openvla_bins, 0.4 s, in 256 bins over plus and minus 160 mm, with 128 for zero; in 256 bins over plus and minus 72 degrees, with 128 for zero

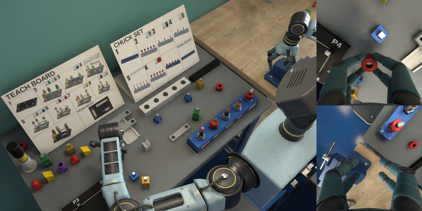R 519 -176 1259, 0 57 82, -98 -16 11, 44, tips 18 -30 131, 19 30 131, -19 30 131, -19 -30 131. L -163 217 1154, 0 57 82, 18 -81 56, 12, tips 19 14 130, 19 -14 130, -19 -14 130, -19 14 130. Base. Camera 1119, 0 -57 -82

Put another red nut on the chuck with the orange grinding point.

128 128 128 128 128 128 101 128 128 128 128 128 128 128 128 128 128 128 128 152 81 81 129 114 108 0 129 126 128 128 131 127 128 130 127 128 125 127 128 128 128
